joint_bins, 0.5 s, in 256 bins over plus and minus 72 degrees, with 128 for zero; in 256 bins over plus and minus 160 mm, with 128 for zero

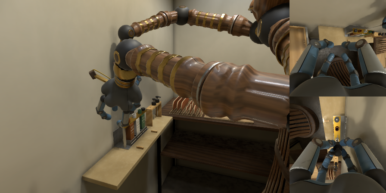R joints 13 106 -107 86 -74 74 -67, 711 57 311, 3 0 -100, 71 -71 2, 26, tips 0 -22 178, 22 0 178, 0 23 178, -23 0 178. L joints 95 75 -90 129 -95 61 -10, 583 377 297, 46 -41 -79, 59 -52 61, 43, tips 0 31 179, 31 0 179, 0 -31 179, -31 0 179. Torso joints 454. Base. Camera 201 961 552, 40 -88 -27, -91 -41 -4

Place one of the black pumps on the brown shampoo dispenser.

123 127 125 125 128 126 128 14 128 128 128 128 128 128 128 128 128 128 128 128 128 128 128 128 128 128 128 56 128 128 128 128 128 128 128 128 128 128 128 128 128 128 128 128
